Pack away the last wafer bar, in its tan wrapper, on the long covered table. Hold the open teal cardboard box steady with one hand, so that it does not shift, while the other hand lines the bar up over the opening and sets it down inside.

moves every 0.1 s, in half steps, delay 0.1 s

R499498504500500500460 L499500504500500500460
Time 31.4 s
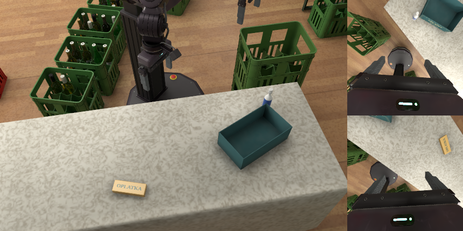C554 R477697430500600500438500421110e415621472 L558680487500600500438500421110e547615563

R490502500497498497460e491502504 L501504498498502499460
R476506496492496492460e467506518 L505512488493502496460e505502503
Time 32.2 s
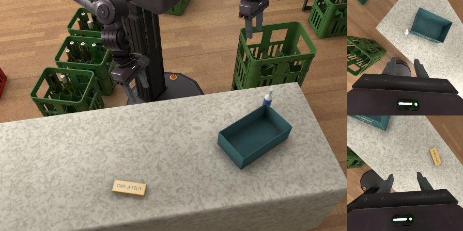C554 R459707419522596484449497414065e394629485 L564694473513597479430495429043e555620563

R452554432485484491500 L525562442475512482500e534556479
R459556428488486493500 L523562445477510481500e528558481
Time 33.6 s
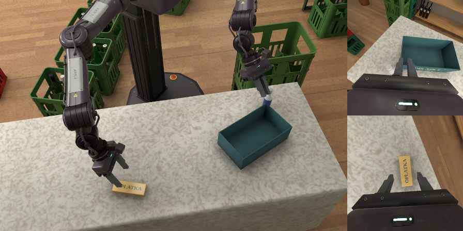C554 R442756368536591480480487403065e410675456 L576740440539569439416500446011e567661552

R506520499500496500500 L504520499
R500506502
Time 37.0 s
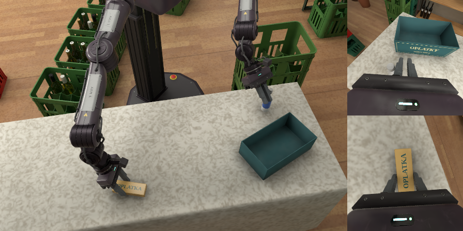C554 R442772366535592482481488402045e430685450 L580750441540567438416500446011e567670552

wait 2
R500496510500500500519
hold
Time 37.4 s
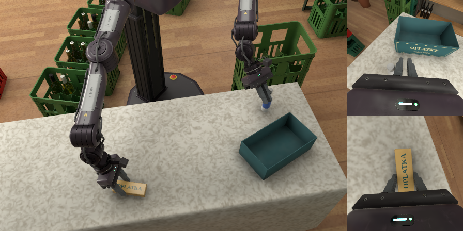C554 R442772367535592482481488402045e430685450 L581750441540567438416500446011e567670552

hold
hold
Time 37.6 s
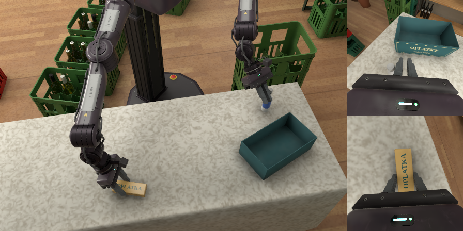C554 R442772367535592482481488402049e430685450 L581750441540567438416500446011e567670552

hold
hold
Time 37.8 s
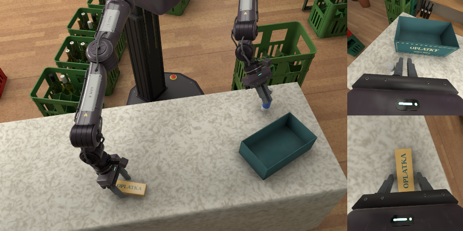C554 R442772367535592482481488402064e430685450 L580750441540567438416500446011e567670552

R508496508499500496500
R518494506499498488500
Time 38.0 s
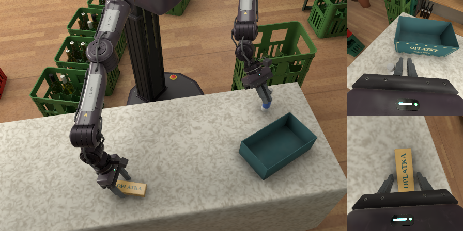C554 R442772367535592482481488402064e430685450 L580750441540567438416500446011e567670552

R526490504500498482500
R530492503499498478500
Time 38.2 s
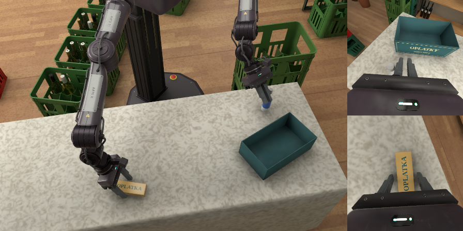C554 R444772366541590482481489402064e431685449 L580750441540567438416500446011e567670552

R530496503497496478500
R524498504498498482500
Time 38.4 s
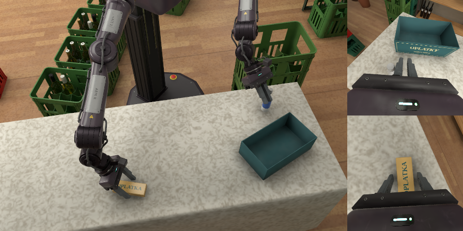C554 R447771366548586482482490402064e431685449 L581750441540567438416500446011e567670552

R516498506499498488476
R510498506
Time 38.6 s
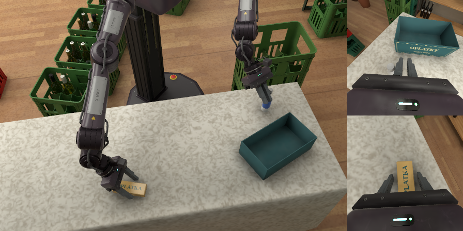C554 R450772365554583482482491402064e432686450 L580750441540567438416500446011e567670552

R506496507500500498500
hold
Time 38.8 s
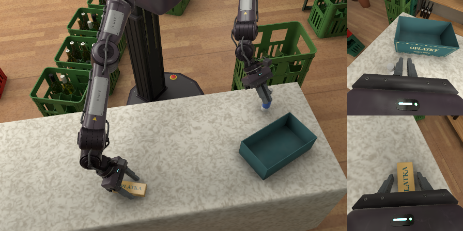C554 R451772365555582483482491402064e432687450 L580750441540567438416500446011e567670552

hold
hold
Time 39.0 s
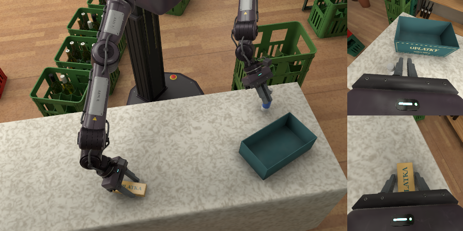C554 R451772365555582483482491402047e432687450 L581750441540567438416500446011e567670552

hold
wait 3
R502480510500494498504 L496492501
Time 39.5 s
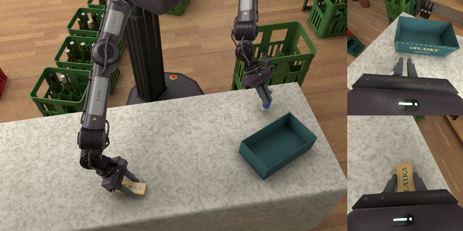C554 R451772365555582483482491402045e432687450 L581750441540567438416500446011e567670552

R505460513500488498500 L496486499
R514432515500482500500 L495476495
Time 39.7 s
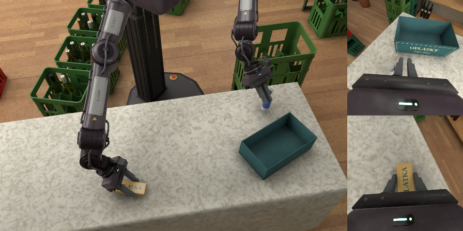C554 R451770365556581484484491402045e431686450 L580750441540567438416500446011e567670552

R529412517500478500500 L496468491e486490487
R546404519500484500500 L501464489e486486487
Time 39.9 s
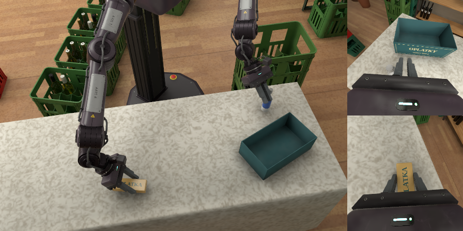C554 R452764366557581487491491401045e429682449 L580747440540567438416500446011e567669552

R562410517e482458500 L508462490e487486491
R576420514500502500500e473476507 L512462489498502499500
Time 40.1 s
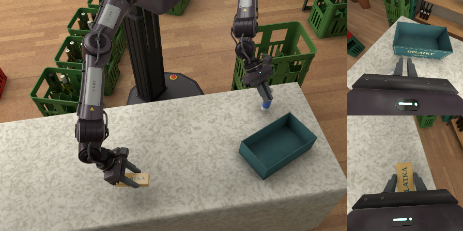C554 R457753367557581491497491400045e427675449 L580744438540567438416500446011e566667551

R581428513500508500500e473486509 L516464488
R589430511500516500500e481488507 L520462489
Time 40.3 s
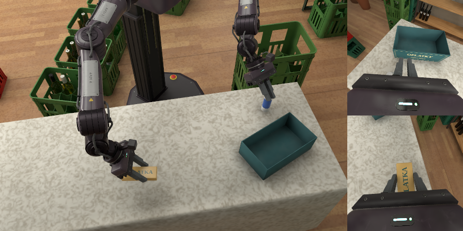C554 R465745368557582491497491400045e422672450 L581740436540566437415500447011e565665551

R593438510500522500500e490490502 L520464491500500500513
R597444509500524498500 L525466492498500500500
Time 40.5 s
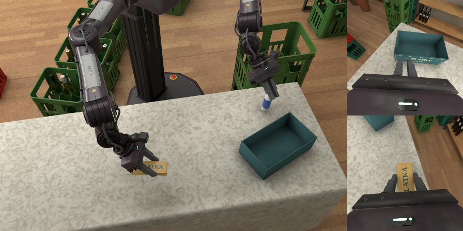C554 R475737369556582488491491401045e419670451 L583736435540566437415500447011e565663550

R599450510500528498500 L527466491
R598454515500532498500 L527468491
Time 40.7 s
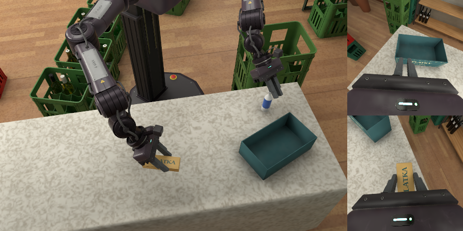C554 R485731369555582482481491402045e418669452 L586732433540566436415500447015e565662550

R599458516500534498500 L525468492
R599460518500534500500 L525468492498502499500
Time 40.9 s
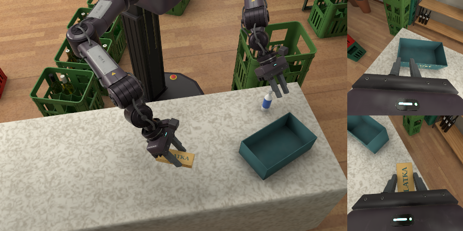C554 R496726371552582475469491405045e419669451 L589729432540566436415500447024e564662550

R598464523500536500500 L525470492
R596466528500538500500 L527472493
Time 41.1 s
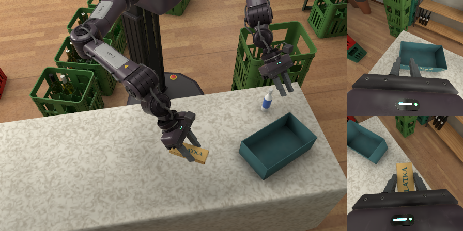C554 R508722372549581469457491410045e423669449 L592725430540565436415500447024e564661549

R592468531500538500500 L525470494
R587470536500538500500e582490484 L523470494
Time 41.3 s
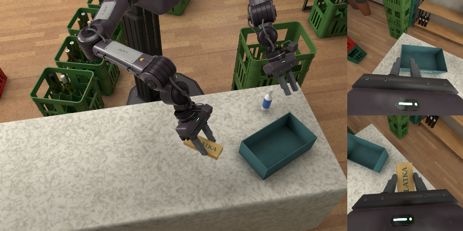C554 R518719375544581462444491417045e430669448 L595723429540565435415500447024e563661549

R586472540500538500500 L521472493
R581474546500538500500 L519474495498502499500
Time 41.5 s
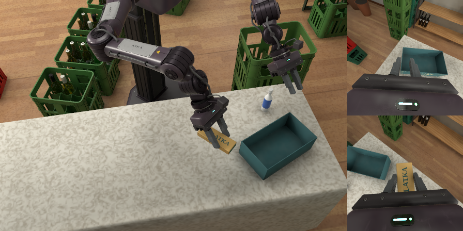C554 R528716378538582456433491426045e438668446 L598719428540565435415500447024e561660547

R572478550500534500500 L516478496
R554480544500526500500 L514482499
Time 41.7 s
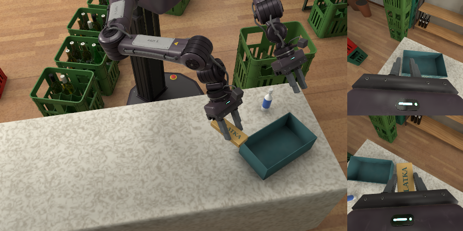C554 R538713383531582451423492437045e448667445 L600717426539565435414500448024e559661546

R532486531500516500500 L504488501
R513494517500508500500 L499492504
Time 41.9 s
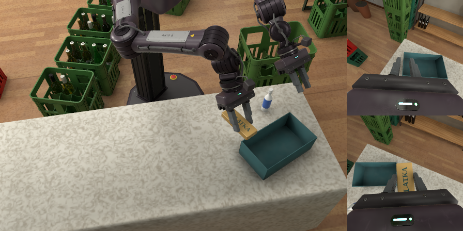C554 R544711388526582448417491445045e456666445 L602715425539564434414500448024e557661545

R501496506
hold
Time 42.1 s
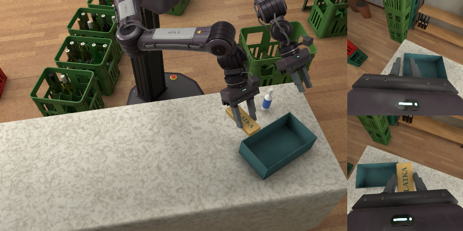C554 R546710390524582447415491448045e459666446 L603714425539564434414500448024e556661544

hold
hold
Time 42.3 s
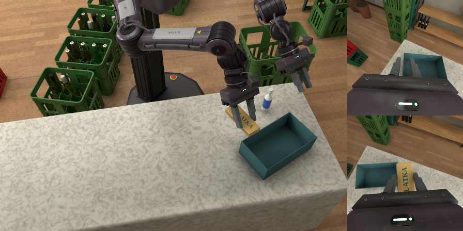C554 R546710389524582447415491449045e459666446 L602714425540564434414500448024e556661544

hold
R500496506
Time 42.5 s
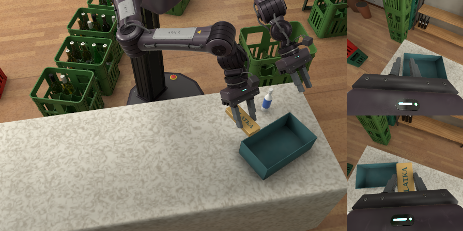C554 R546710389524582447415491448045e459666446 L603714425540564434414500448024e556661544

R500496508
hold
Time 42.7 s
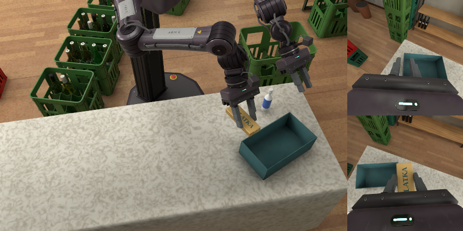C554 R546710390524582447415491448045e459666446 L603714425540564434414500448024e556661544

hold
hold
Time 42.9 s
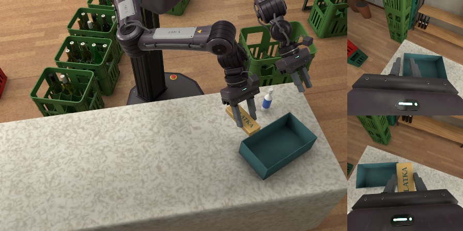C554 R546710390524582447415491448045e460666446 L603714425540564434414500448024e556661544

R499500504e504500501 L498500509e488510495
R499510504e504510501 L498510509e488520495
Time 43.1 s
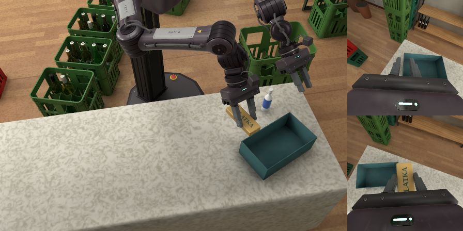C554 R546710390524582447415491448045e460666446 L603714425540564434414500448024e556661544

R497524505e506528500 L498524507e488534493
R499538502e504536501 L498538507e488546495
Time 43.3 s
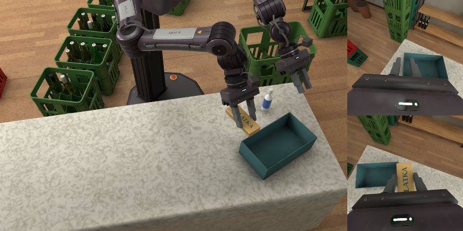C554 R546712390524582447415491448045e459666446 L603716425540564434414500448024e556662544

R499546502e504540501 L498546509e490550494
R499542502e504544501 L498546509e491550496
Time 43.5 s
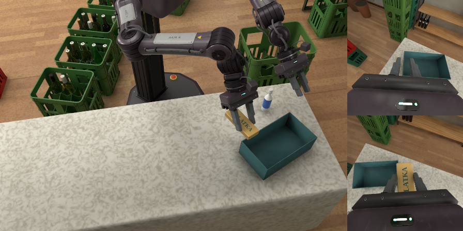C554 R546717390524582447415491448045e459670446 L603721425540564434414500448024e556666544

R499540504e506546500 L498540509e490552494
R499538504e506544500 L498536509e490554494
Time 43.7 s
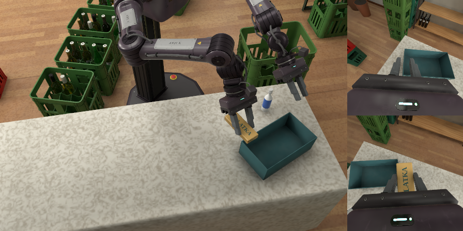C554 R546722390524582447415491448045e459675446 L603727425540564434414500448024e556671544

R499534504e506538500 L498534509e488546495
R499536504e506538500 L498538509e490546494
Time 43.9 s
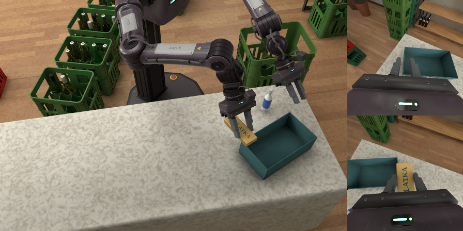C554 R546727390524582447415492448045e459680446 L603731425540564434414500448024e556676544

R499536504e506540500 L498536507e488548495
R499536502e506542500 L500538508e490550494
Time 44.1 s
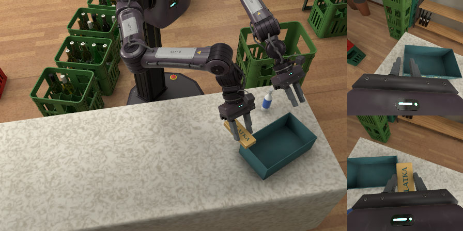C554 R546731390524582447415491448045e459684446 L603736425540564434414500448024e556680544

R499532502e506538500 L498532507e490546494
R499528504e506532500 L498530509e491540496
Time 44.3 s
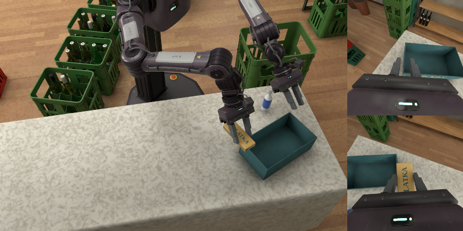C554 R546736390524582447415492448045e459689446 L603740425540564434414500448024e556685544

R499530504e506536500 L498530509e490542494
R499528504e506534500 L498528507e488542495
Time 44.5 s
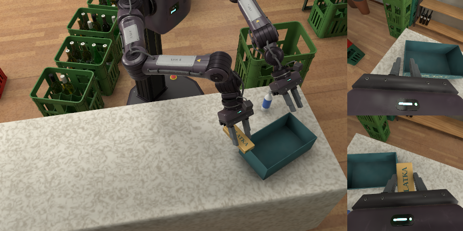C554 R546739390524582447415491448045e459692446 L603743425540564434414500448024e556688544

R499518502e509526502 L498518507e490534494
hold
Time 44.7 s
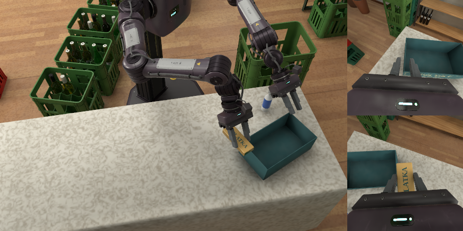C554 R546742390524582447415491448045e459696446 L603747425540564434414500448024e556692544

L498498509
hold
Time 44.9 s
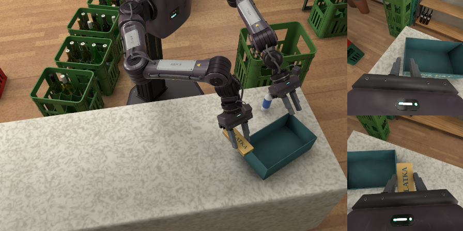C554 R546742390524582447415491448045e459698446 L603747425540564434414500448024e556694544

hold
hold
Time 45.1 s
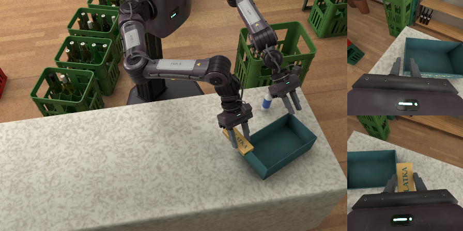C554 R546742390524582447415491448045e459697446 L603747425540564434414500448024e556694544

hold
hold
Le495520497
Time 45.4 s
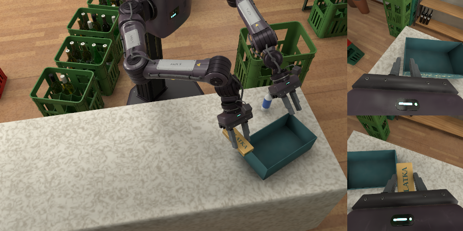C554 R546743390524582447415491448045e459697446 L603747425540564434414500448024e556694544

Le497530497
hold
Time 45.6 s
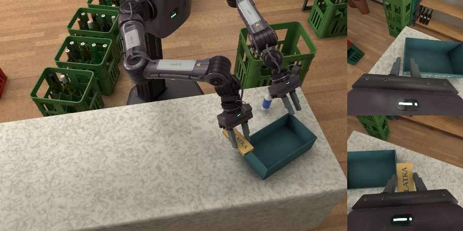C554 R546743390524582447415491448045e459698446 L602746425540564434414500448024e556695544

Le496520499
hold
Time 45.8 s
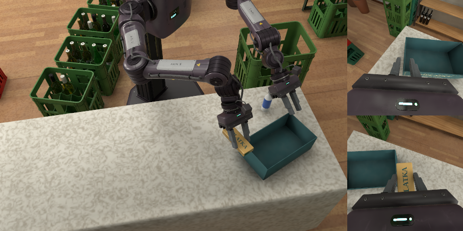C554 R546743390524582447415491448045e459698446 L603747425540564434414500448024e557697544

Le498520500
Le502524501
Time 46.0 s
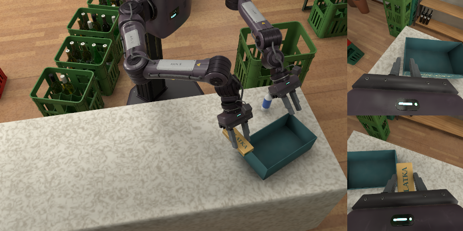C554 R546742390524582447415491448045e459698446 L603747425540564434414500448024e557699545

Le500524502
Le502522500
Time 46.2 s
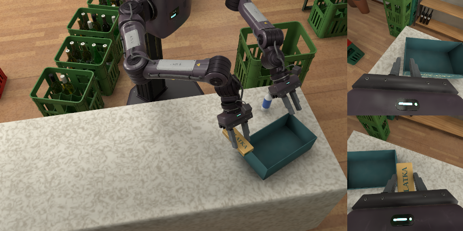C554 R546742390524582447415491448045e459698446 L603747425540564435414500448024e559701546

Le500526502
Le498524500
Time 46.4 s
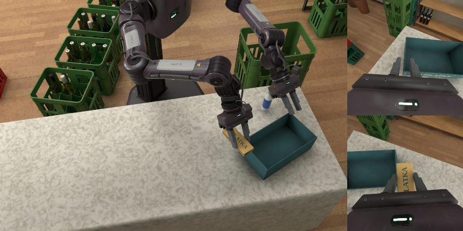C554 R546743390524582447415491448045e459698446 L603747425540564434414500448024e560704546

Le498524500
Le496526501
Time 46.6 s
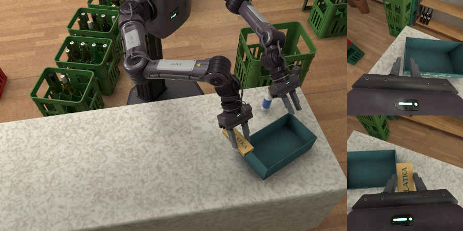C554 R546743390524582447415491448045e459698446 L603747425540564435414500448024e560707547

Le492530500
L499506504
